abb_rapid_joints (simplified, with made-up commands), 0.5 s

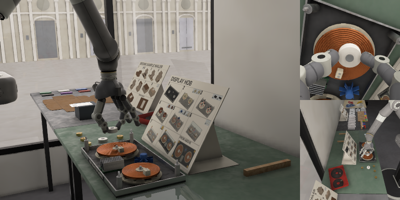R joints -9 34 -16 125 17 27 -43, 487 -43 958, 1 0 -100, 99 17 1, 33, tips 0 -30 176, 30 103 174, 0 27 177, -30 98 175. Torso joints 897. Base. Camera -5 -1200 1292, 49 85 -19, 86 -50 -4
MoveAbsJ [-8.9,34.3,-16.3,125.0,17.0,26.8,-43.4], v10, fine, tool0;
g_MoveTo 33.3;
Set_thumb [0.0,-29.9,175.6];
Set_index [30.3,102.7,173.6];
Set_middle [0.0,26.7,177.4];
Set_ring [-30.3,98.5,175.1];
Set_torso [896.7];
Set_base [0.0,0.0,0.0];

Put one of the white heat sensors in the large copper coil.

MoveAbsJ [-4.6,37.3,-17.6,124.5,22.8,25.2,-38.1], v100, fine, tool0;
g_MoveTo 18.3;
Set_thumb [0.0,-15.6,171.6];
Set_index [30.3,107.7,170.1];
Set_middle [0.0,5.4,170.2];
Set_ring [-30.3,98.1,175.3];
